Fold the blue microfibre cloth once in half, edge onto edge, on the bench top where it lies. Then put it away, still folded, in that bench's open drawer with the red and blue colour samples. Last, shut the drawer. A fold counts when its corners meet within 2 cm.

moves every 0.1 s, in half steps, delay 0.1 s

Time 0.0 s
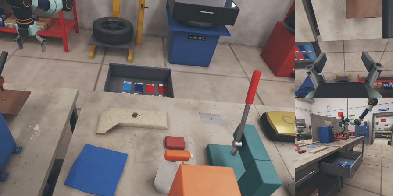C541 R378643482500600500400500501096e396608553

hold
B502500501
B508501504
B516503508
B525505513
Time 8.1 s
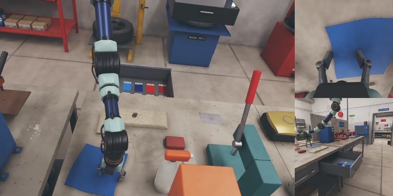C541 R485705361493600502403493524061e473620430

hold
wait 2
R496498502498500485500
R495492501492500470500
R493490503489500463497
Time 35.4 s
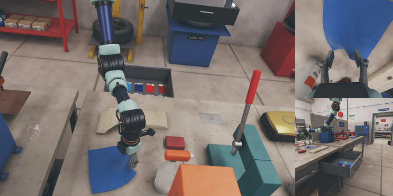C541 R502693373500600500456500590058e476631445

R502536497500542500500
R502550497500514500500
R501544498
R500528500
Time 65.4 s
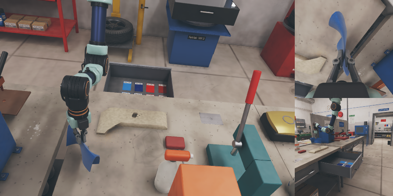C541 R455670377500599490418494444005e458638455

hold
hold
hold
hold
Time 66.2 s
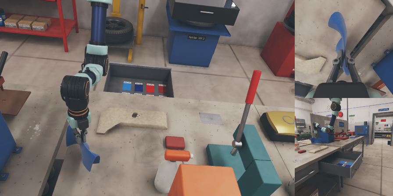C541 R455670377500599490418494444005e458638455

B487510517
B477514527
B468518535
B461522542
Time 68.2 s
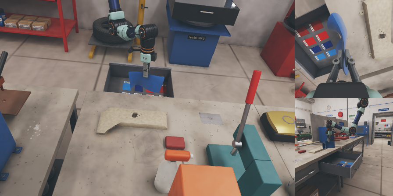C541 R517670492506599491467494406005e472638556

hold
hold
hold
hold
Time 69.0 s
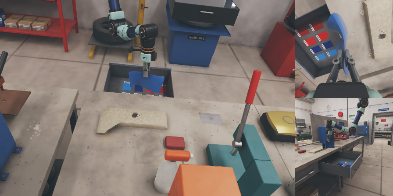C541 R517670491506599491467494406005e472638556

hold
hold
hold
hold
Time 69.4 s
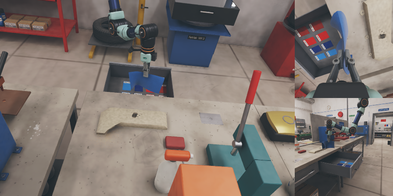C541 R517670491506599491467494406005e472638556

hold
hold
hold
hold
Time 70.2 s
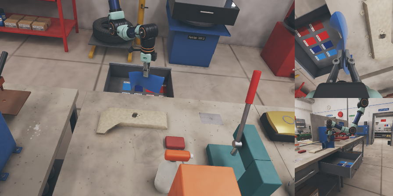C541 R517670491506599491467494406005e472638556

hold
hold
hold
hold
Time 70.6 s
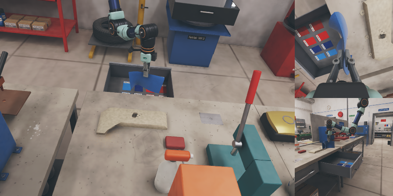C541 R517670491506599491467494406005e472638556

hold
hold
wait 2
R492510521492490505500
R484520546483478509500
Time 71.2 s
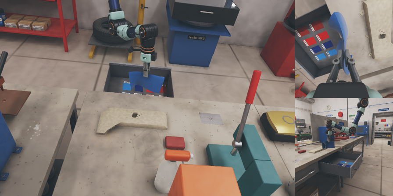C541 R516670491506599491467493406005e471639558

R478532568478468513500
R477538573472464516500
R482552566468472514500
R484566554465480512500
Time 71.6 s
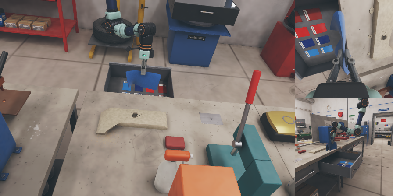C541 R512677506501596473491473404005e460645577

R490580536461488507500
R497584521462496501500
R500588512463498499500
R500592507463498499500
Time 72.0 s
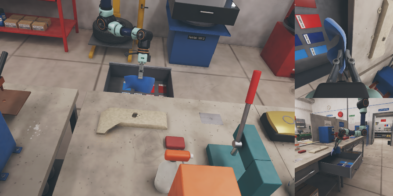C541 R510695513498585448499448415005e448645588

R500590496468500499500
R501588482473500498500
R501578459480500498500
R497558442487500499500
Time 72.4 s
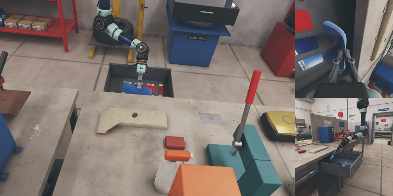C541 R510715510499572430500430428005e450645586

R499538436491500499500
R499526443
R499514460498500499500
R499508471
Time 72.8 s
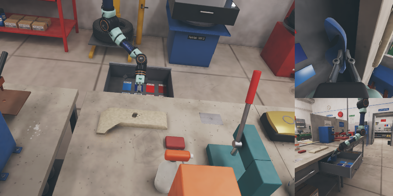C541 R510722498500568426500426432005e458645581

R499504486498502499500
hold
hold
hold
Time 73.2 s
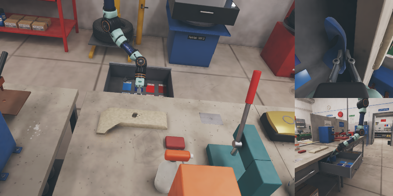C541 R510723495500567426499426433005e459645579

hold
hold
hold
hold
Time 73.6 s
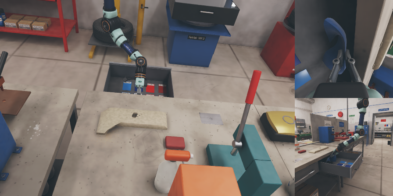C541 R510723495499567426499426433005e459645579

hold
hold
hold
hold
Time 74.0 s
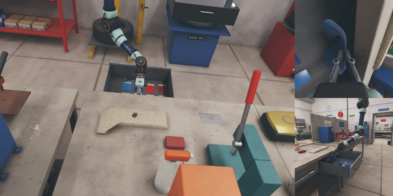C541 R510723495499567426499426433005e459645579

hold
hold
hold
hold
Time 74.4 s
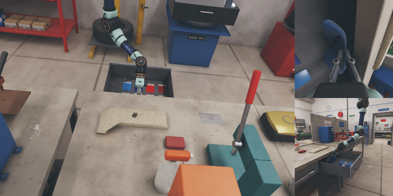C541 R510723495499567426499426433005e459645579

hold
hold
R499494509513502501500
R499490518531502500500
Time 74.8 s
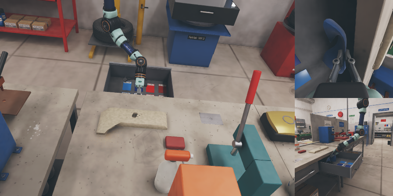C541 R510723496499568427499427432005e459645580

R499488521543500498500
R500486519552500499500
R503488518557500499500
R503492514557500499500
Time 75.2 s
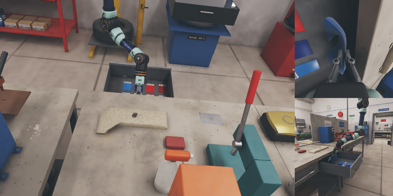C541 R510720500499588453498453412005e459645578

R501496510557498499500
R502500504552498499500
R502502501540500499500
R500502500526500499500
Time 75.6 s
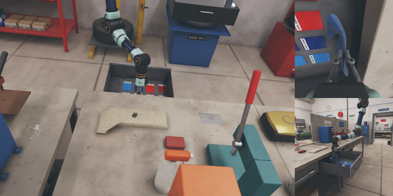C541 R510720501500599489499489401005e466642566

R499502502516500500500
R500500500507500500500
hold
R500500500503500499500
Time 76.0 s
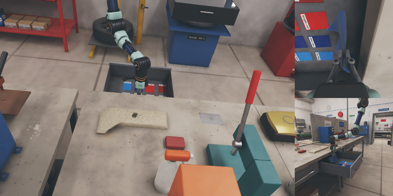C541 R510720502500600499499499400005e468641563

hold
hold
hold
hold
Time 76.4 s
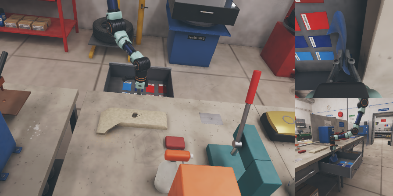C541 R510720502500600500499500400005e468641562

hold
hold
hold
hold
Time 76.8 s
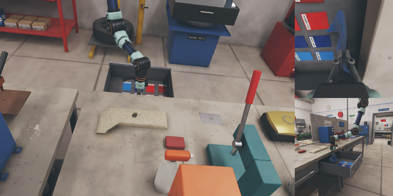C541 R510720502500600500499500400005e468641562

hold
hold
hold
hold
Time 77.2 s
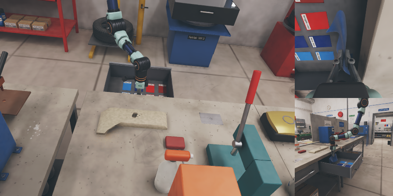C541 R510720502500600500499500400005e468641562

hold
hold
hold
hold
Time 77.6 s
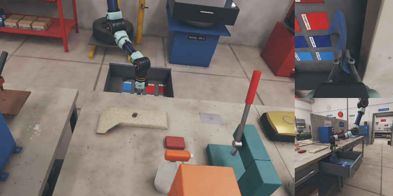C541 R510720502500600500499500400005e468641562

hold
hold
hold
hold
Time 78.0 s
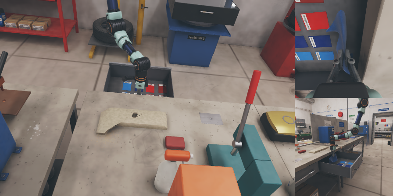C541 R510720502500600500499500400005e468641562

hold
hold
hold
hold
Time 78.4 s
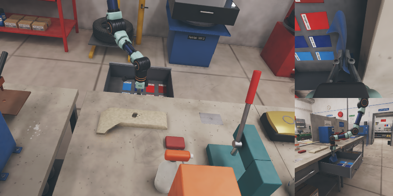C541 R510720502500600500499500400005e468641562

R500498504
R499494521
R500492542
R502492567502500501500
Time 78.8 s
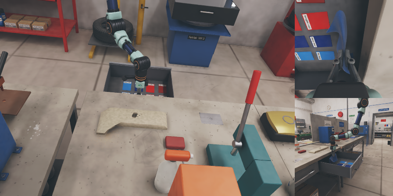C541 R510719505500600500499500400005e466642566

R502492583
R501496596
R502498602
R502500602
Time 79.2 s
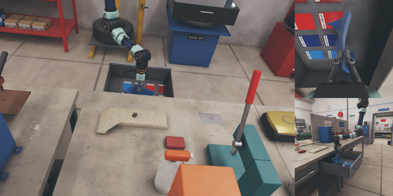C541 R510718523500600499499499400005e457645580

R503504593
R501510575
R500514551
R500518523
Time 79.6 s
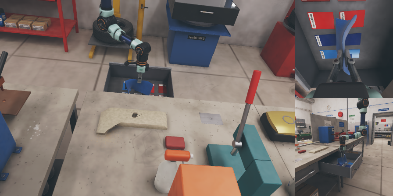C541 R510719541500600499499499400005e450645587

R501522498
R501526471
R499528451
R497530435
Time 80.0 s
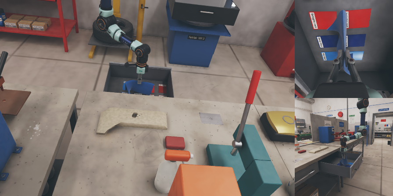C541 R510724539500600501499501400005e454645584

R498532429
R499534425
R498534422497500501500
R497530424493500500500
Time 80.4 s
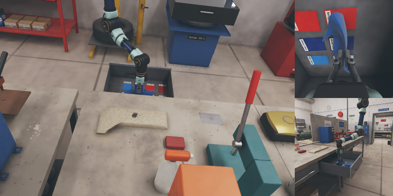C541 R510732523500600501499501400005e463644572

R498526429490500501500
R499524436488500500500
R501520444486500501500
R500516458486500501500
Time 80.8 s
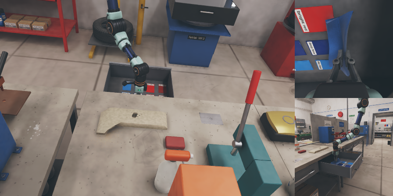C541 R510738508500600495499495400005e470640562

R500512469488500500500
R498510480
R497508489
hold
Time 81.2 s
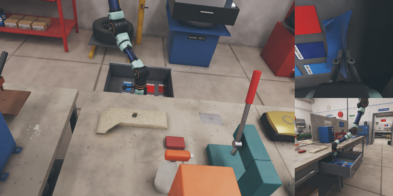C541 R510739502500599489499489401005e472639559

hold
R497508501
hold
hold
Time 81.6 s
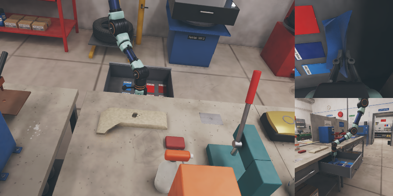C541 R510739501500599489499489401005e472639559

R496502502497500501521
R496496502
R500488504
R503476502
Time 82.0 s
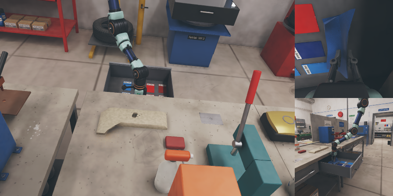C541 R510738501500599488499488401026e471640561

R501464505498500499500
R500454507496500500500
R499446518493500500500
R500444523493500500500
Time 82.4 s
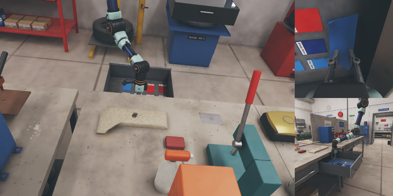C541 R510728503500599484499484401026e465643569

R499456525
R500472519
R501486510
R501494505
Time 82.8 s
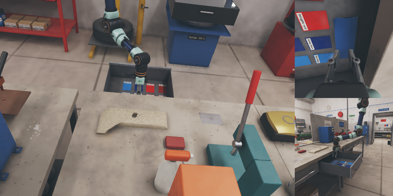C541 R510721508500598483499483402026e462644574

R501498503
hold
hold
R501478529497500501540
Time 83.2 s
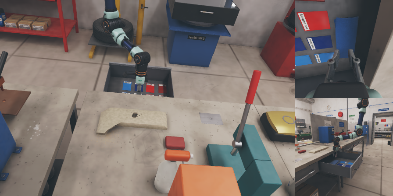C541 R510720508500599483499483401026e462644574

R503456558497500501540
R501448584497500501540
R503444593496502500540
R499460591498518496540
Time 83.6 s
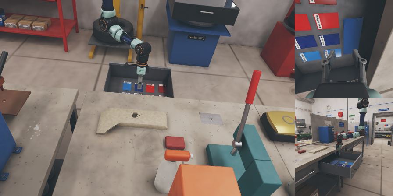C541 R510709525500598479498479402064e452645585

R500478577500536493530
R501492568502550489500
R501500564501558487500
R499504567501562487500
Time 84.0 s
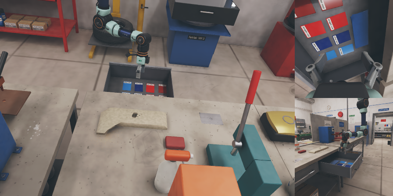C541 R510706540500598478463480409094e443645590

R500506570501560487500
R501506568501558487500
R500508570501562487500
R503506569501562487500
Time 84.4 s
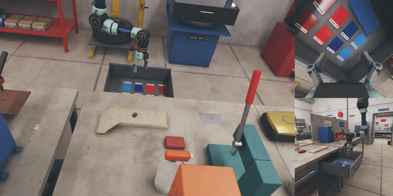C541 R510707555499598478425485436094e437644589

R501506568504560486500
R500506570504562486500
R501508568501560487500
R503508569501560487500
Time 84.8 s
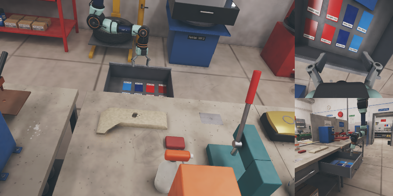C541 R510708570500598478403494476094e434643585

R502510571500554488500
R501514587492532493500
R503520611486512496500
R503528619484500500500
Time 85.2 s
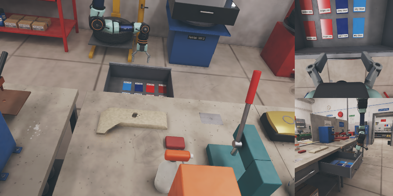C541 R510711589500596472400500502094e439644580

R504542614483500501500
R503570584490500501500
R501596552497500501500
R498594520
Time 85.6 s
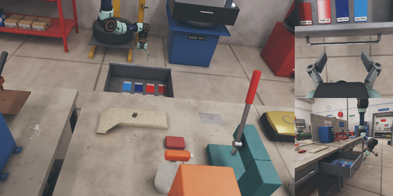C541 R511726608500592462400500501094e455645586

R499578506
R498556499503500499500
R500536500
R501518503
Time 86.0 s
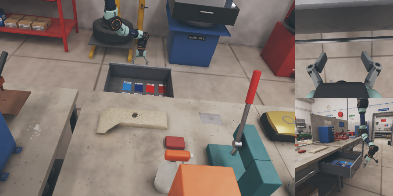C541 R511739608499592462400500502094e460645591

hold
R500500500
hold
hold
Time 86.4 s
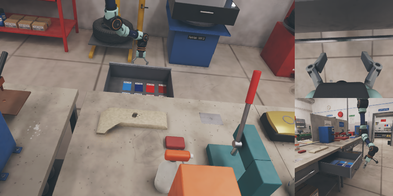C541 R511740608500593462400500501094e460645591

hold
R499500478
R499500460
R497500451
R499500462
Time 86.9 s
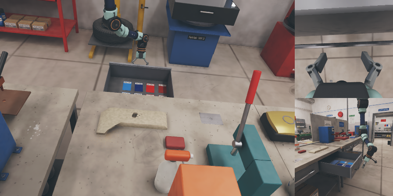C541 R510740603499593463400500502094e457645588

R499500460
R499500451
R498500438
R498500429
